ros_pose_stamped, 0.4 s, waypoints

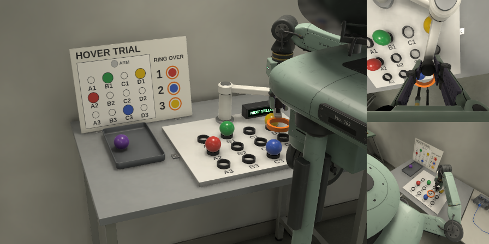R 560 -152 157, 0 1 -100, -38 -93 0, 27. Base. Camera -524 773 789, 79 -42 -45, -48 -88 -2
pose: {position: {x: 0.5600, y: -0.1518, z: 0.1566}, orientation: {x: -0.981, y: 0.193, z: 0.002, w: 0.003}}
gripper: {position: 0.0266}
base: {forward: 0.0000, left: 0.0000, turn_left: 0.000}

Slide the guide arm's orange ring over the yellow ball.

pose: {position: {x: 0.6429, y: -0.2091, z: 0.1565}, orientation: {x: -0.990, y: 0.139, z: 0.000, w: 0.001}}
gripper: {position: 0.0003}
base: {forward: -0.0001, left: 0.0002, turn_left: 0.000}
